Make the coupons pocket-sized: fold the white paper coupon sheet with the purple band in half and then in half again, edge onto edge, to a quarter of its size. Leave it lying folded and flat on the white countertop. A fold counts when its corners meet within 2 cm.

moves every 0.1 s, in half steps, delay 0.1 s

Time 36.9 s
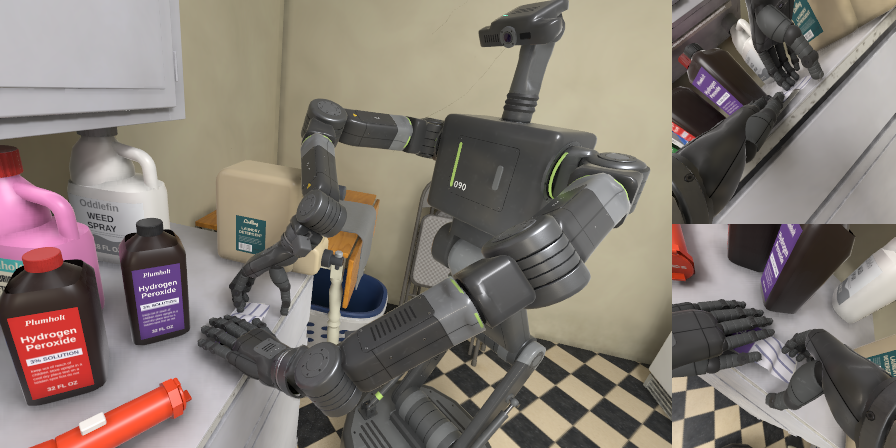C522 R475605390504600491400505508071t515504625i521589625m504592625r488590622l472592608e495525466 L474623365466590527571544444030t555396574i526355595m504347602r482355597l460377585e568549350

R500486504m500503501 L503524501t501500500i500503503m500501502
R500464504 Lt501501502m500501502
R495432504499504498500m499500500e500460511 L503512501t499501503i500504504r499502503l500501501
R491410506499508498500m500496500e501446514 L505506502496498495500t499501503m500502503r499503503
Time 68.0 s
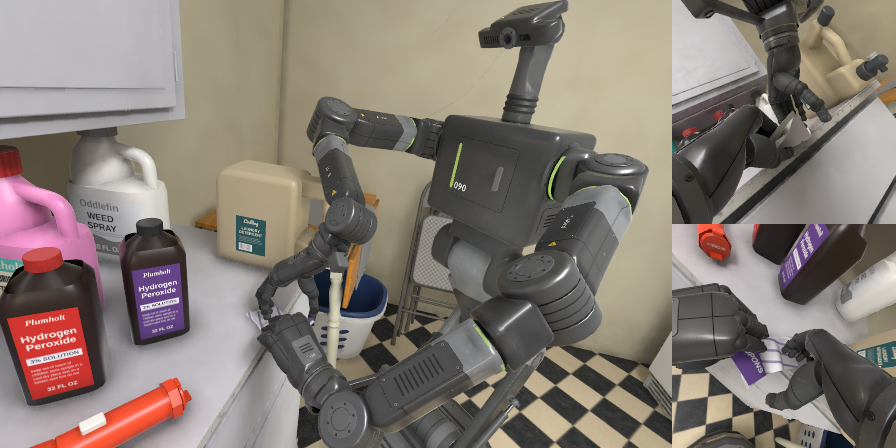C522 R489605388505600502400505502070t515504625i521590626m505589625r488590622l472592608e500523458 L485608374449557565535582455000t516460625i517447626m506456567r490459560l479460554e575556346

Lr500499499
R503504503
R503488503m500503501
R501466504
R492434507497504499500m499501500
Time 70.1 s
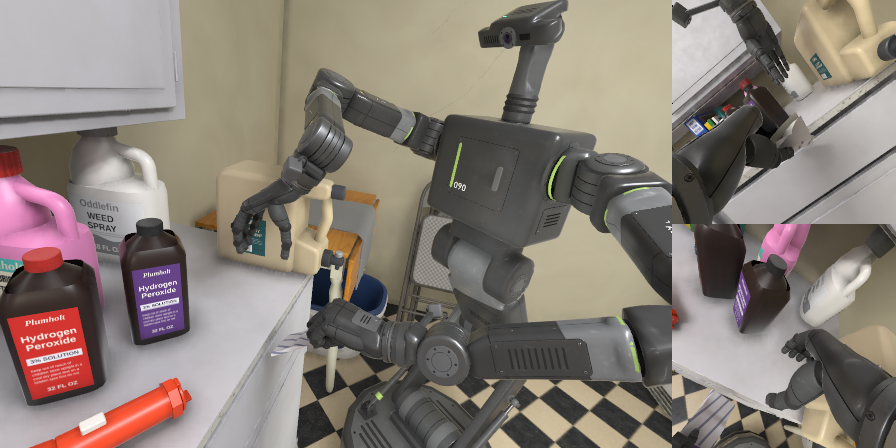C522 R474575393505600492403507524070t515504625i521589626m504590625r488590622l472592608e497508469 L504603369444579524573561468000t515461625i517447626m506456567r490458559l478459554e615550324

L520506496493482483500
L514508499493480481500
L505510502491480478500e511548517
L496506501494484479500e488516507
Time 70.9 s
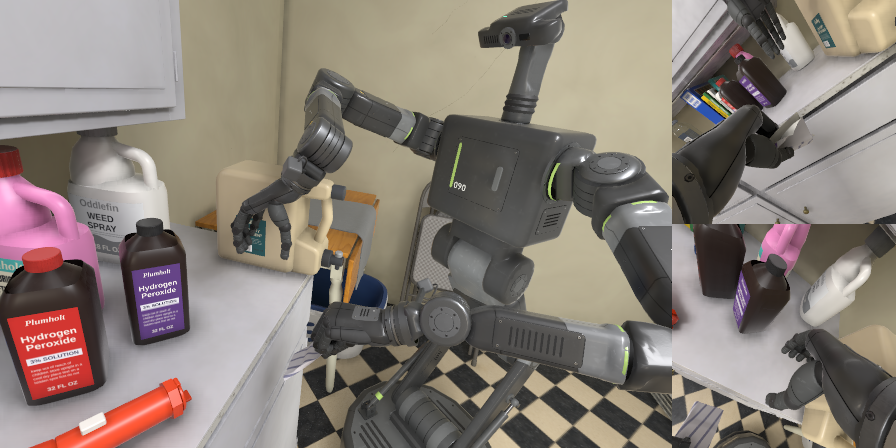C522 R474575393505600492403507524070t515504625i521589626m504590625r488590622l472592608e497508469 L506607367459591510588542477000t515461625i517447626m506456567r490458559l478459554e618561328

hold
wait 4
R500498504
hold
hold
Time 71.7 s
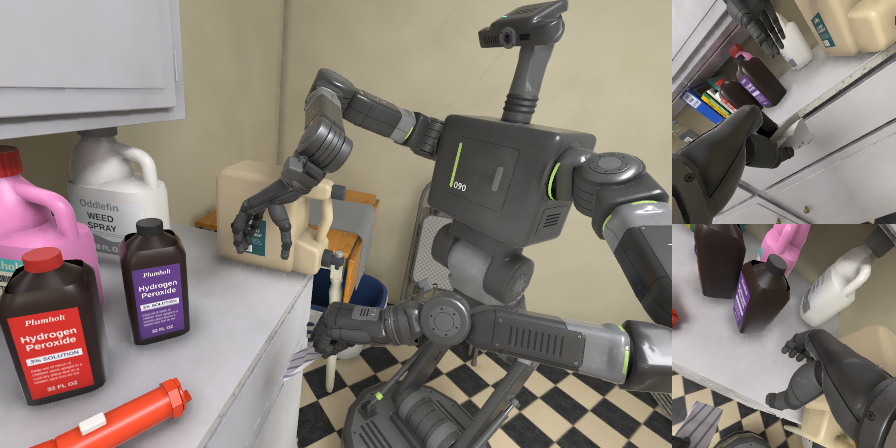C522 R474575393505600492403507524070t515504625i521589626m504590625r488590622l472592608e497508469 L506607367459591510588542477000t515461625i517447626m506456567r490458559l478459554e618561327

hold
L490502506505504490500e469468493
L478506509507508480500e441434487
L467506509509512475500e416406488
L464506508510510477500e411404499
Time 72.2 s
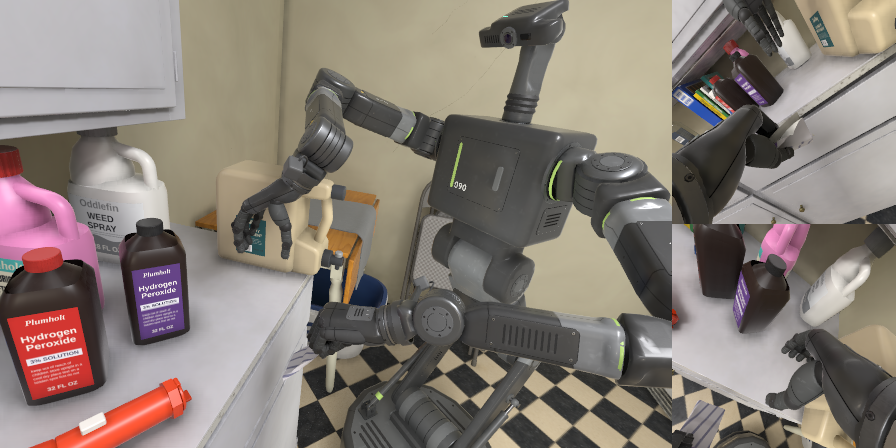C522 R474575393505600492403507524070t515504625i521589626m504590625r488590622l472592608e497508469 L503608368467593515590536476000t515461625i517447626m506456566r490458559l478459554e609551326

L452494508506506483500e418432511
L441484515502502495500e422448520
L437478521502500510500e437470521
L438474518506498526500e457488517
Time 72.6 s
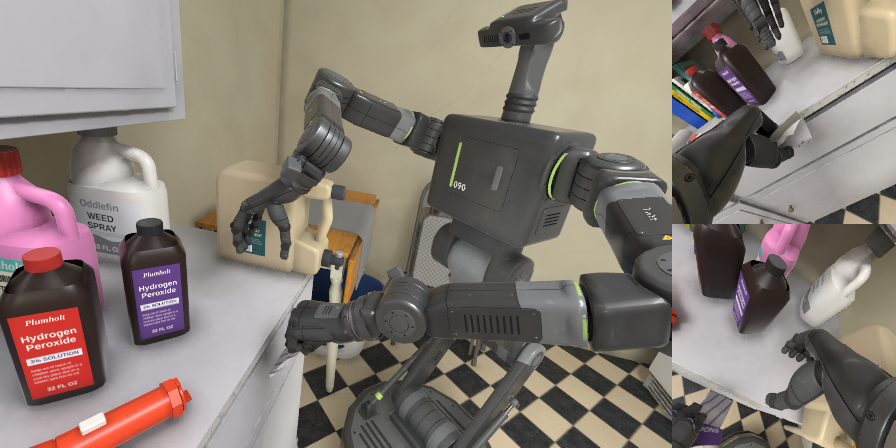C522 R474575393505600492403507524070t515504625i521589626m504590625r488590622l472592608e497508469 L494607370476595519592529473000t515461625i517447626m506456566r490458559l478459554e594539329

L446480515510500535500e476514516
L451486513509500539500e484538515
L454496514509500539500e488558518
L455500516510500541500e488570524
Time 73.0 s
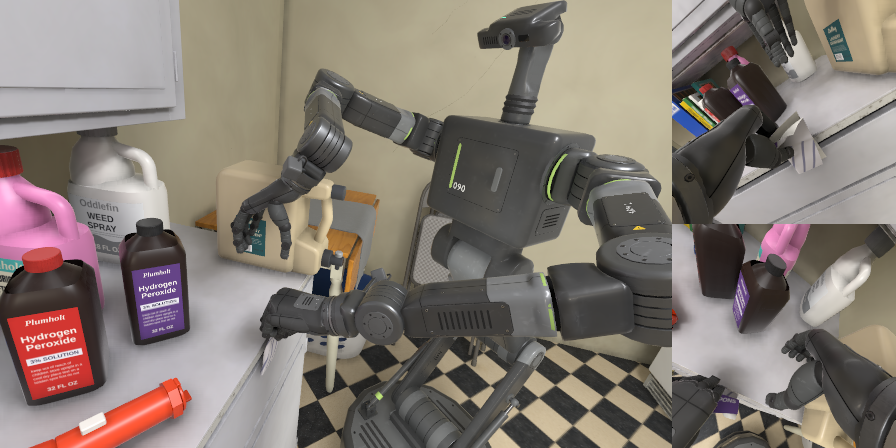C522 R474575393505600492403507524070t515504625i521589626m504590625r488590622l472592608e497507469 L482604373455586524583550476000t515461625i517447626m506456566r490458559l478459554e590545332

L453506517510498541500e486582531
R498500501 L450506515507496540500e484586541
R484516491502494499500 L448508516507496538500e476580548
R469538480504488499500 L450506515506496532500e467566554
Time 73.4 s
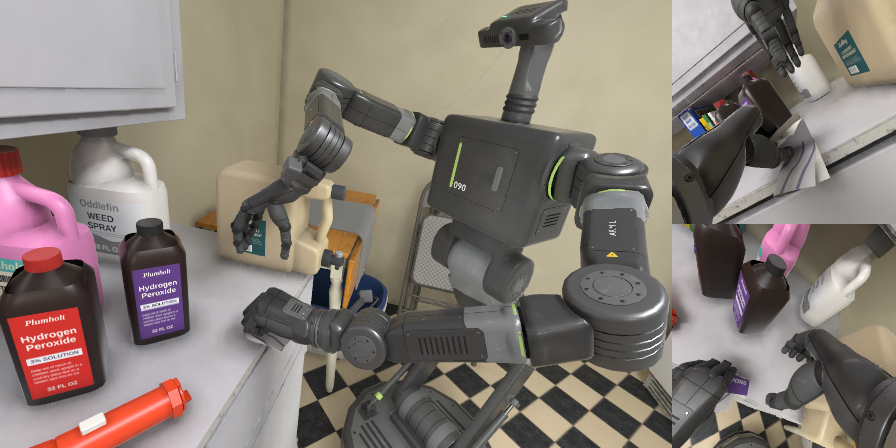C522 R473575393505600492403507524070t515504625i521589626m504590625r488590622l472592608e497508468 L471604376434569528567572480000t515460625i517447626m506456566r490458559l478459554e587560339

R472558477504486499500 L454506514505496524500e468546549
R487564477501486502500 L462502513502496516500
R499546487 L478502509
R503516497498496501500
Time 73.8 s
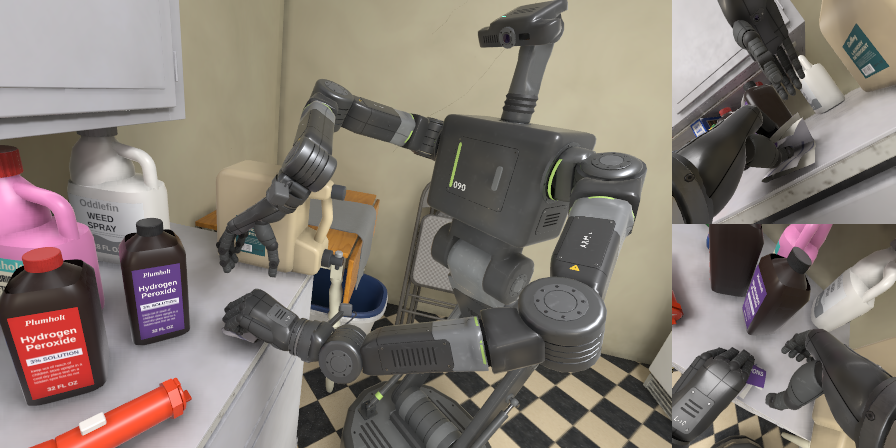C522 R469586388506600495401507515070t515504625i521589626m504590625r488590622l472592608e497516464 L462605378424558529556581483000t515460625i517447626m506456566r490458559l478459554e581567346

R503498501
hold
hold
hold
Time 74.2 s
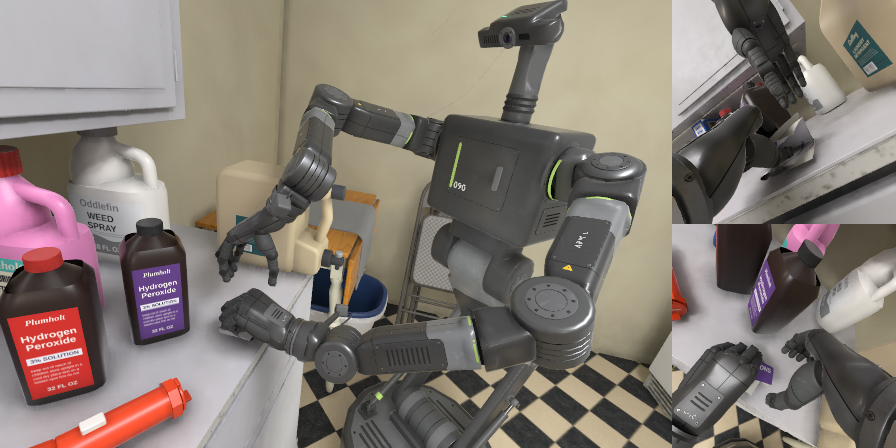C522 R469587388506600494401507514070t515504625i521589626m504590625r488590622l472592608e497516464 L462605378423558528555582483000t515460625i517447626m506456566r490458559l478459554e581567347

hold
R503498501
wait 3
R506518498503500501500 L502498499516500496500
R509540496504500500500 L501498497528500493500
R511556496 L500498500524500495500
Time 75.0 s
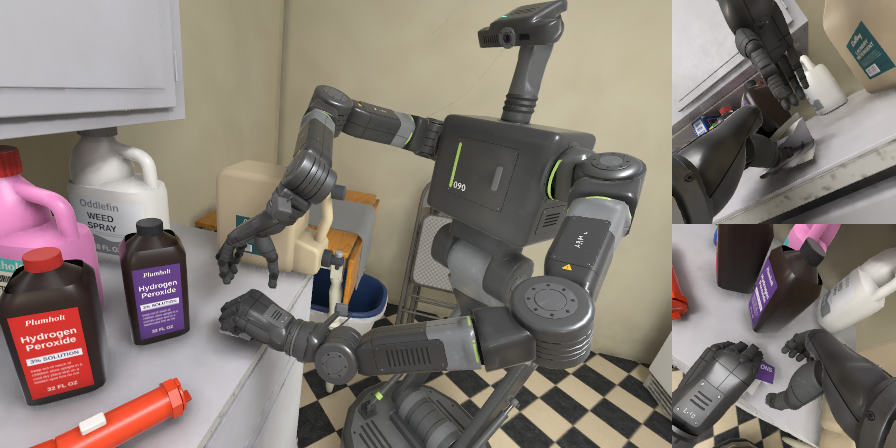C522 R470591387506600496401507514070t515504625i521589626m504590625r488590622l472592608e498518462 L462605378425557534557581491000t515460625i517447626m506456566r490458559l478459554e580566347

R510554498e504528488
R513546499e505520490 L501498504
R514536499
R517530500
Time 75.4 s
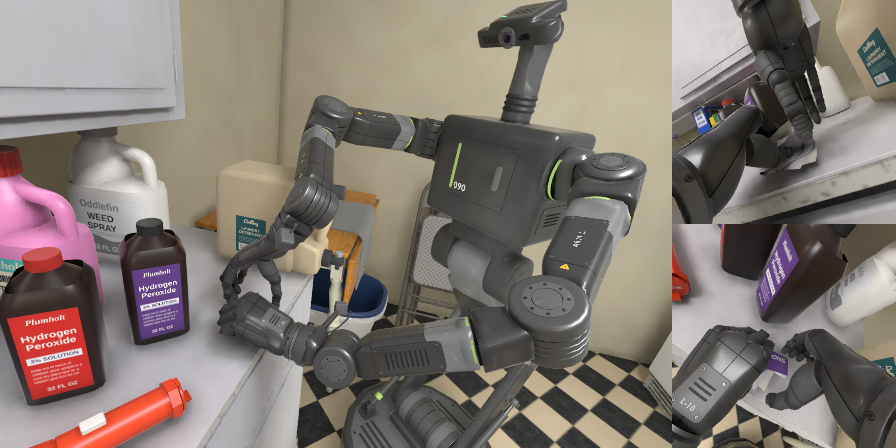C522 R472601387506600496401507514070t515504625i521589626m504590625r488590622l472592608e498523460 L462605378425556536558581494000t515460625i517447626m506456566r490458559l478459554e580567347

R516526498
R513520499
R509516501
R507512502
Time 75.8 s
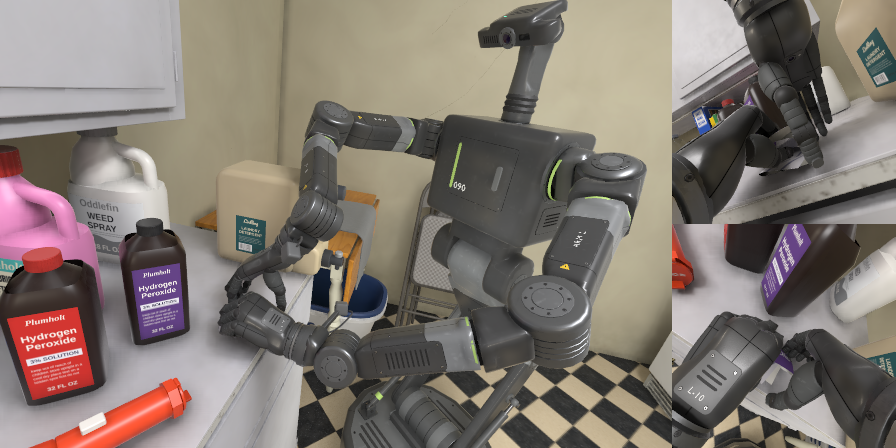C522 R474605386505600496401506515071t515504625i521591625m504590625r488590622l472592608e499525459 L462605378425556536558581494000t515460625i517447626m506456566r490458559l478459554e580567347

L500496500i500509497
Ri500497500 L498494501t501495498i500506498m500500502r500500501l501501501
L496490501t501498499i500502499m500501505r500500503l500500502
Ri500496500 L502488499t501506499i499493499m500501507r500500504l500501505
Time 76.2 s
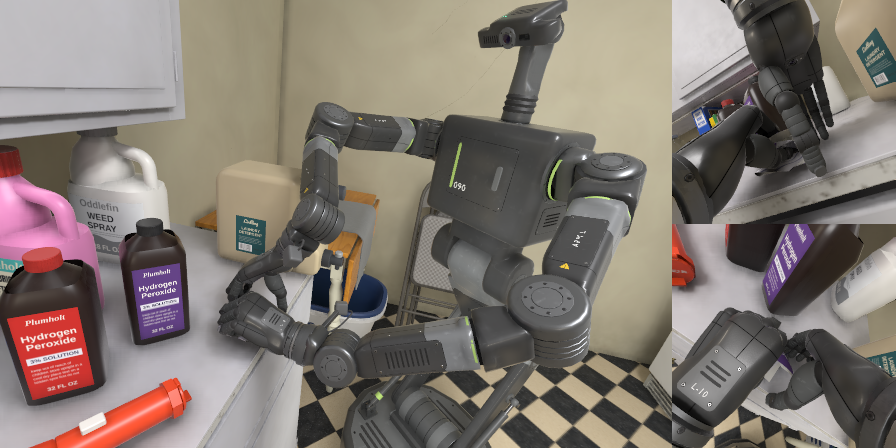C522 R474605386505600496401506514071t515504625i521591625m504590625r488590622l472592608e499526458 L462605378425556536558581494000t514461625i517447626m506456569r490458561l479460555e580566347

L510488498t501500500i500498500m500500506l500501504
R503502503m501499500 L523492499492498501500t501506500i499492500r500500502
L532492500483498505500t500503500i499496500r500500502l500500501
L535490501477498507500t500506500i499494500e545524484
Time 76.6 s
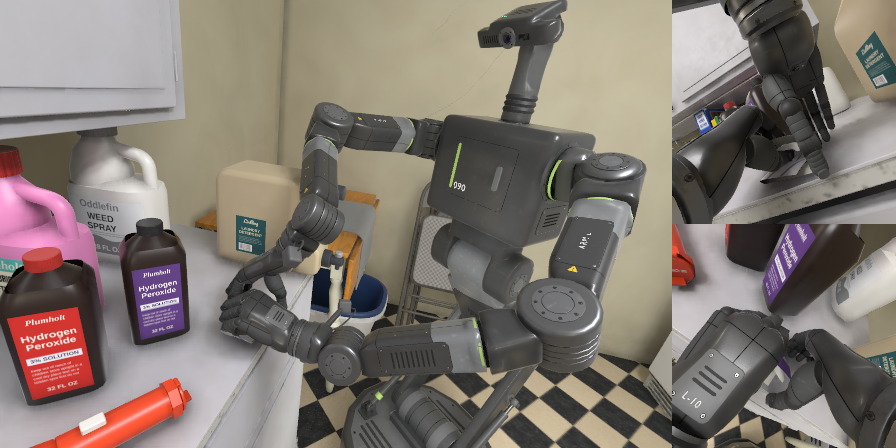C522 R474605386505600496401506514070t515504625i521589625m504590625r488590622l472592608e499526458 L465603378424557532557582491002t515466625i516441625m506456575r490459564l478461559e584567344

L538490498477498507500t500502500i500498500r500501501l501500501e551530486
Ri499499501 L554490496484500504500t500506500i500494500r500501501e567534484
Rm500499501 L571488489492500501500t500502500i500498500e579530477
L574490481496500495500t500505500i499494500e577514472
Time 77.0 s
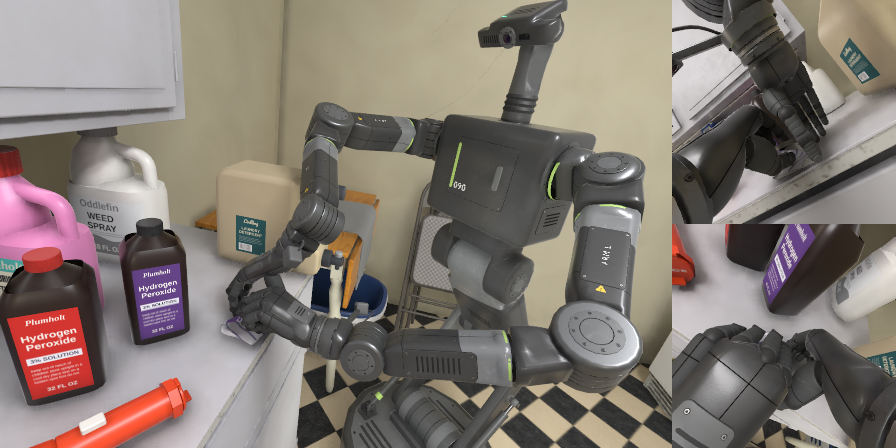C522 R474605386505600496401506514070t515504625i521589626m504590625r488590622l472592608e499526458 L475601376422558525555582482010t515471625i516436625m506456575r490459566l479461560e597574341

L568492475496502489500t500502500i499498500e564490466
L562490471497504486500t500505500i499495500
L558490468496504484500t500502500i500498500
L551488460494506479500t500506500i500495500
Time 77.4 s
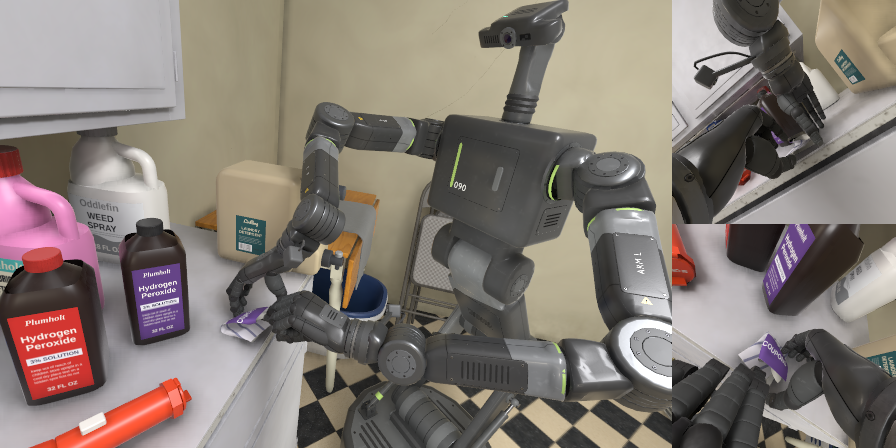C522 R474605386505600496401506515070t515504625i521588626m504590626r488590622l472592608e499526458 L488600370428565524561576479016t515475625i515432625m506456575r490459566l479461560e609569333

Ri500500499 L540484454492508473500t500504500i500496500
Rm501498500 L524486463492506480500
L511494485
Ri500501500 L503500501499502496500
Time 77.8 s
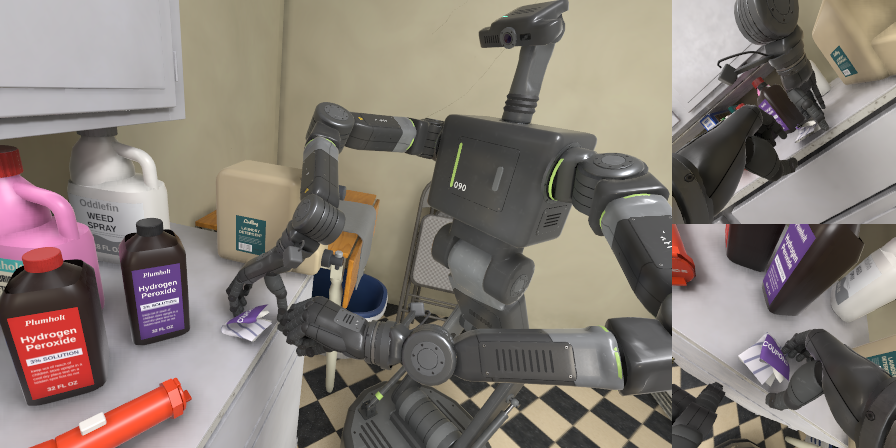C522 R474605386505600496401506515069t515504625i521588625m504589625r488590622l472592608e499526458 L493599363437574524569567473021t515478625i515428625m506456575r490459566l479461560e610554326

hold
hold
hold
L486504503500508500500t500502500i500498500
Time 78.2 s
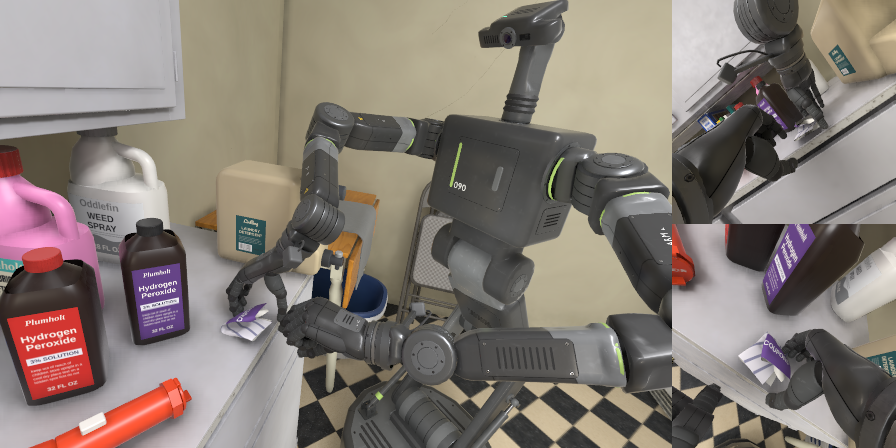C522 R474605386505600496401506515070t515504625i521589625m504590625r488590622l472592608e499526458 L493599363438575524570567473021t515478625i515428625m506456575r490459566l479461560e610553326

L474510504500516500500t500505500i500496500
L465514503500520500500t500504500i500496500
L463516504500520500500
Rm500499500 L455522507500526500500
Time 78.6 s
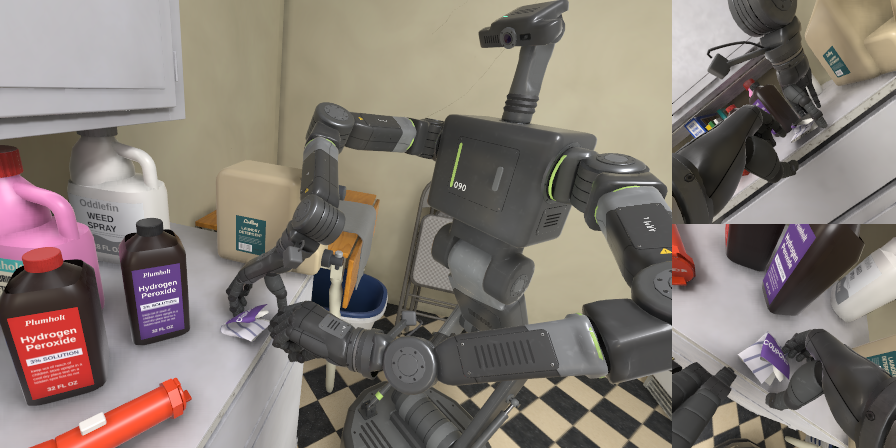C522 R474605386505600496401506515070t515504625i521589625m504589625r488590622l472592608e499526458 L487602364441574531566567465027t515482625i515424625m506456575r490459566l479461560e598546328

L452528510500530500500
L464530512500522500500
L481530512
L497530508
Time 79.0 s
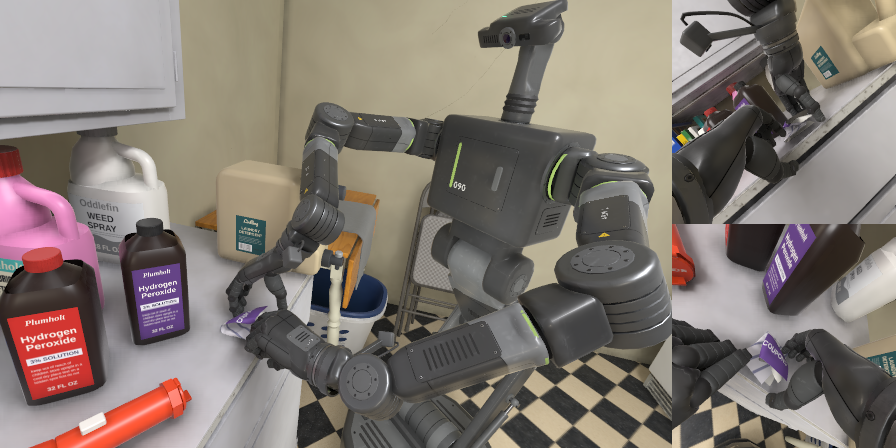C522 R474605386505600496401506515069t515504625i521589625m504589625r488590622l472592608e499526458 L480608366446574540560567456027t515482625i515424625m506456575r490459566l479461560e584548336

R501498504 L502526506
R500484504i500501501m499500501
R497464503499498498500 L501504504
R491440504502492499500
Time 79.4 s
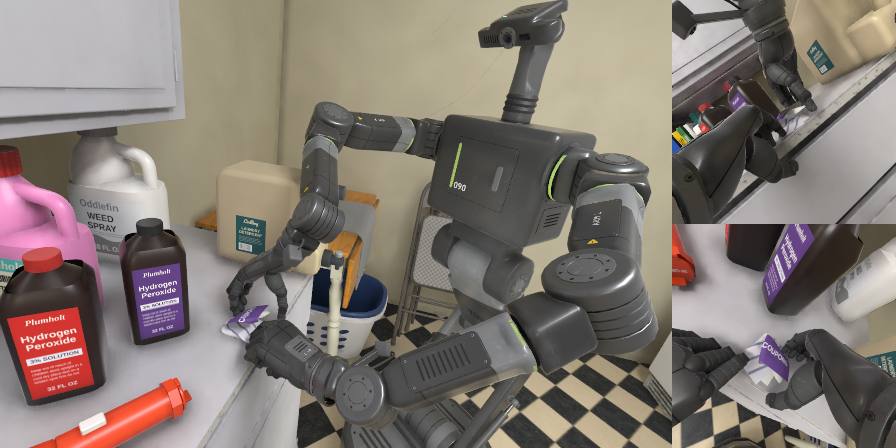C522 R474603386506600496401506514070t515504625i521590626m504589626r488590622l472592608e499524459 L480612366446574540560567456028t515482625i515423625m506456575r490459566l479461560e583550337

R486428503504484499500i500499500e497458514 L500500504497500499500i500501500
R490426495504474499500i500499499m501500499
R497432488504470500500 L501498504
R503458490503478501500 L501498504500500500500
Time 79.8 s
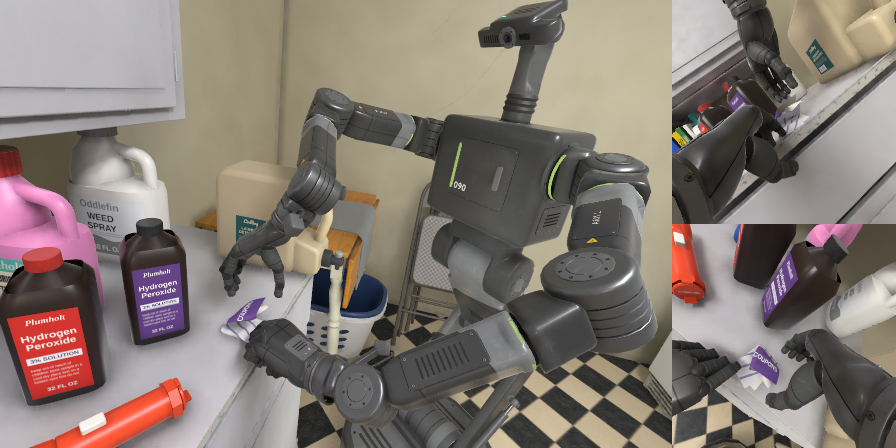C522 R472589385507600500400507499069t515504625i521589625m504589625r488590622l472592608e498517462 L480612366446575539560567456028t515483625i515423625m506456575r490459566l479461560e583550337

R503480497 Li500502500
R501496502500498500500 L501500502
hold
hold
R510508503499490498500
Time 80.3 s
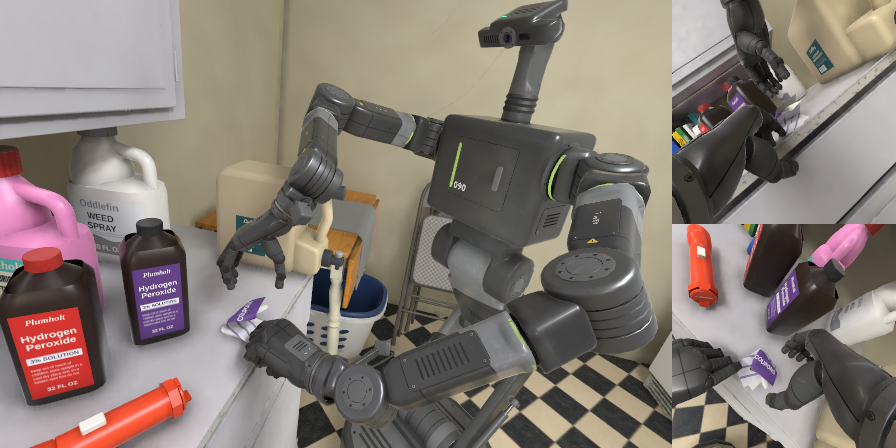C522 R472587384506600501400506495070t515504625i521589625m504589625r488590622l472592608e498516462 L480612366446574539560567456028t515483625i515423625m506456575r490459566l479461560e583550337

R518518502497478499500 L501500502
R520524503497472499500 Li500503500
R522526502497474499500
R523534499498484501500
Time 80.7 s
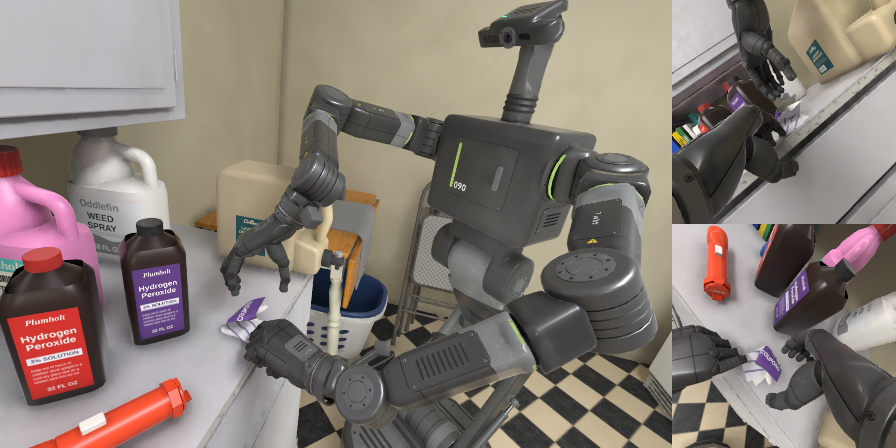C522 R475591384507600500402507481070t515504625i521589625m504589625r488590622l472592608e496517466 L480612366446574539560567456028t515483625i515423625m506456575r490459566l479461560e583550337

R525540497e503514490
R523534493500504500500
R518522491500512500500 Li500503500
R512518487500520500500
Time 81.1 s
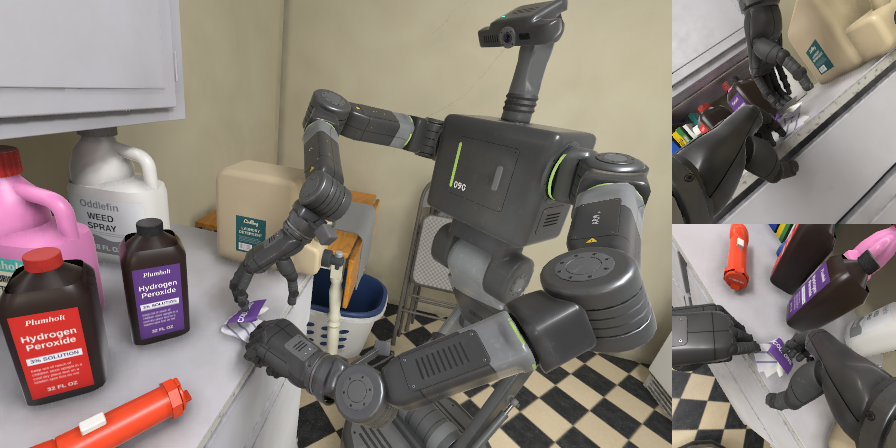C522 R480598383507600500403507478070t515504625i521589625m504589625r488590622l472592608e497520462 L480612366446574539560567456028t515483625i515423626m506456575r490459566l479461560e583550337

R509514484500526500500
R506512478500532500500 Li500504500
R504510477500536500500 Li501504499
R502510478498534501500
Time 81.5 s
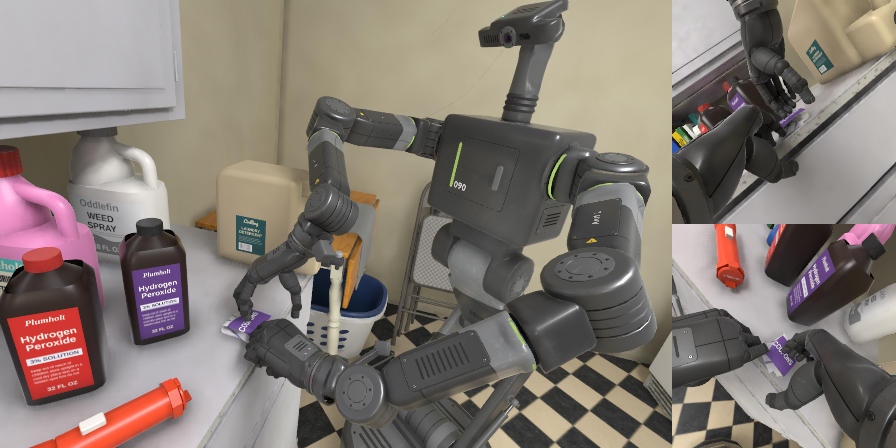C522 R481601379507600499400507497070t515504625i521589625m504589625r488590622l472592608e501524454 L480612366446574539560567456028t515483625i515423626m506456575r490459566l479461560e583550337

R499508481498530501500
R499506486500522500500e521530470
R499504492500516500500e514526481 Li500504500
Re506518489
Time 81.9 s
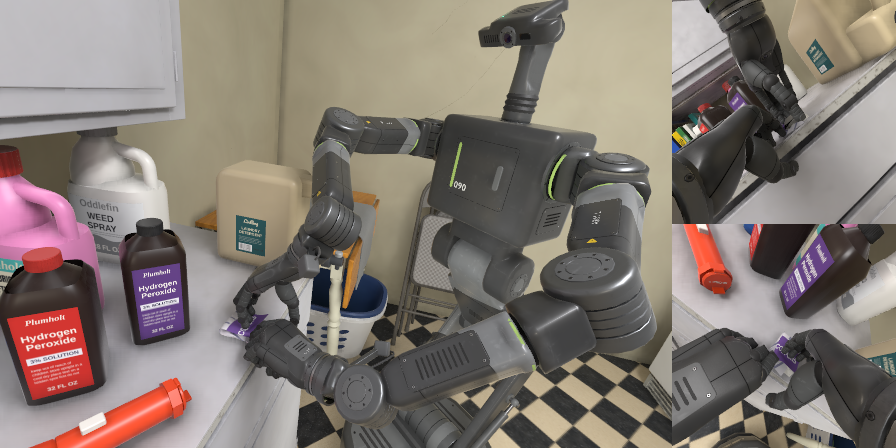C522 R481603375507600498401507515070t515504625i521589625m504589625r488590622l472592608e505529448 L480612366446574539560567456028t515483625i515423625m506456575r490459566l479461560e583550337

hold
hold
hold
R501500497
R502502495500502500500e507516491
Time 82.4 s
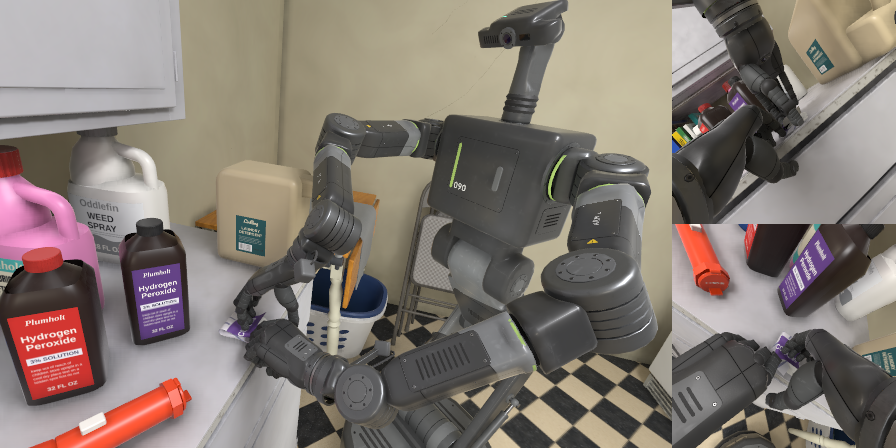C522 R481603375506600497402507517070t515504625i521589625m504589625r488590622l472592608e506530448 L480612366446574539560567456028t515483625i515424625m506456575r490459566l479461560e583550337

R504506494i501501501e507524491
R505508496500504500500e507526495
R502510499e505522496
R502512499e504522499
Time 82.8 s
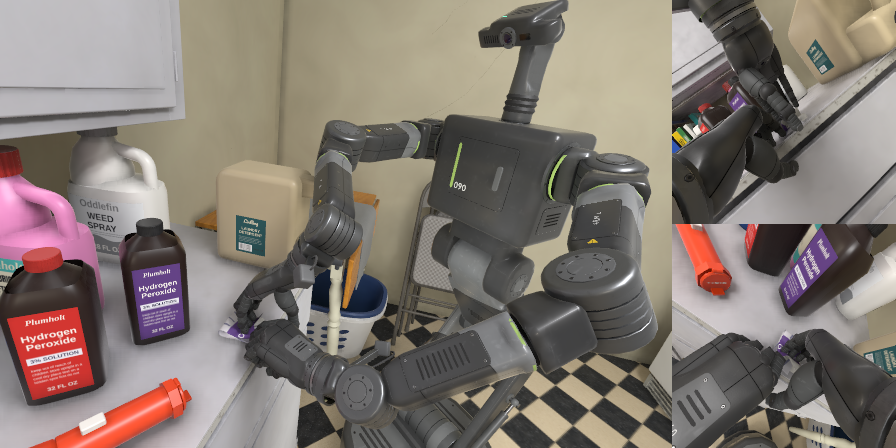C522 R481604373506600498402506520071t515504625i521590626m504590625r488590622l472592608e507534447 L480612366446574539560567456028t515483625i515424625m506456575r490459566l479461560e583550337

Ri501499500m499499501
hold
L504494500
L512488497
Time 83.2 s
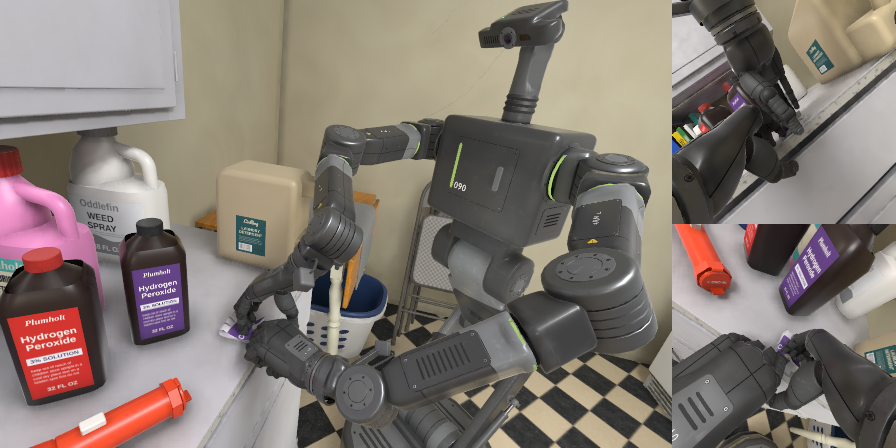C522 R481605373505600498402505520070t515504625i521590626m504589625r488590622l472592608e507536446 L481612366446574539560567456027t515483625i515424625m506456575r490459566l479461560e583550337

L517478493i501503500
R503504503i501499500 L516472492i500500501
Ri501499499m500501501 L510470494i499498500
L506474498i499497500
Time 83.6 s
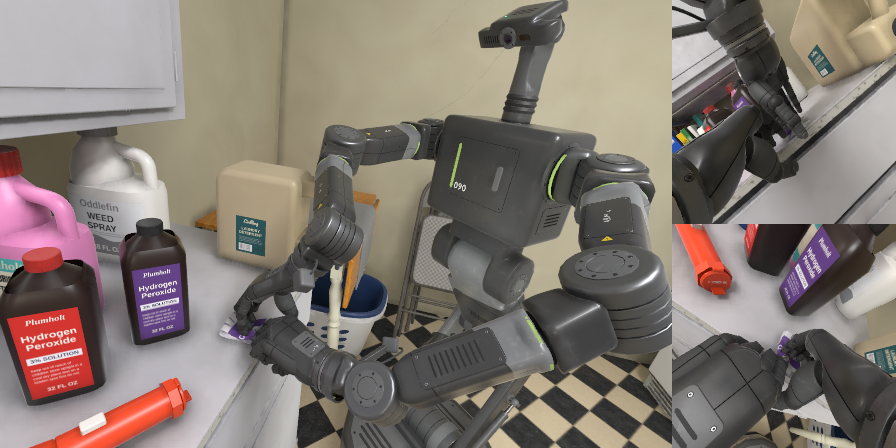C522 R481605373505600498402505520070t515504625i521589625m504589625r488590622l472592608e507536446 L484608364446575539560567456027t515483625i515426626m506456575r490459566l479461560e587547334

L501482502
Ri501500500 Li500499500
L501496502
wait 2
Ri501500501
